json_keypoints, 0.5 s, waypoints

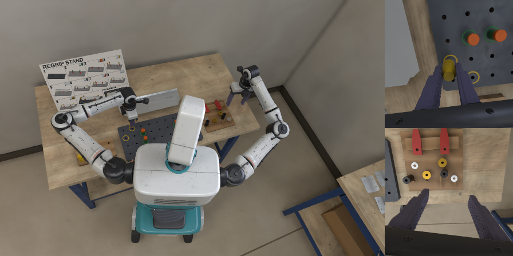R 519 -337 188, 0 0 -100, 18 -98 0, 77. L 420 233 65, 0 0 -100, -93 -36 0, 25. Base. Camera -293 88 1328, 48 -14 -87, -1 -99 15
{"right": {"points": [519.2, -337.0, 307.8, 510.4, -289.5, 187.7, 528.0, -384.9, 187.9]}, "left": {"points": [419.9, 233.5, 185.0, 398.9, 225.0, 65.0, 441.2, 241.5, 65.0]}, "base": [0.0, 0.0, 0.000]}

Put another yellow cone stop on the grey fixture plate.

{"right": {"points": [519.1, -336.7, 308.0, 510.3, -289.3, 187.9, 528.0, -384.6, 188.1]}, "left": {"points": [417.7, 232.8, 180.7, 408.7, 228.9, 60.7, 427.4, 236.1, 60.8]}}
